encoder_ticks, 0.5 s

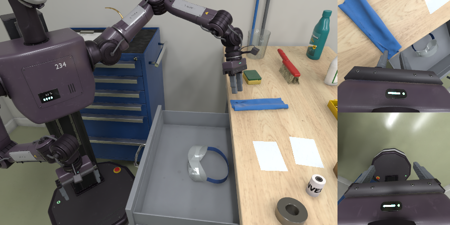R joints -9 7 -34 126 2 -115 32, 318 -61 17, 0 0 -100, 0 -100 0, 110. L joints 5 121 -27 85 -44 40 -72, 442 610 227, 38 -12 -92, 14 -97 18, 33. Torso joints 598. Camera 954 -95 737, -66 46 -59, 60 80 -5
1945,2130,1664,3484,2072,743,2417,110,2108,3427,1738,3015,1545,2502,1232,33,598

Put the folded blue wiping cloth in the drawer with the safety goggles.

1945,2130,1664,3485,2072,743,2417,110,1872,3533,1799,2948,1641,2635,948,33,598
